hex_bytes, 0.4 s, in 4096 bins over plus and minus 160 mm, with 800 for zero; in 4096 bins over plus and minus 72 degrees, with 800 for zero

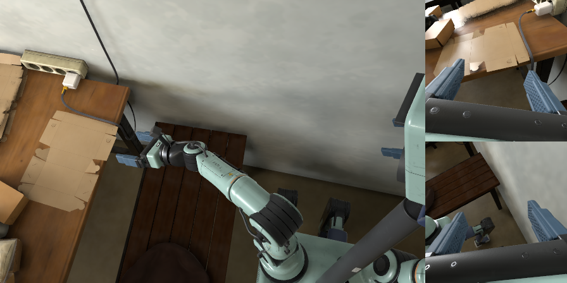R 493 958 375, -70 62 34, 48 6 87, 94. L -258 1008 368, -89 37 26, 40 40 82, 94. Camera 1103, -1 93 36, 100 2 0

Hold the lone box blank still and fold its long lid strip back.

862538B5191C88574A1DF7908E890487485A985835
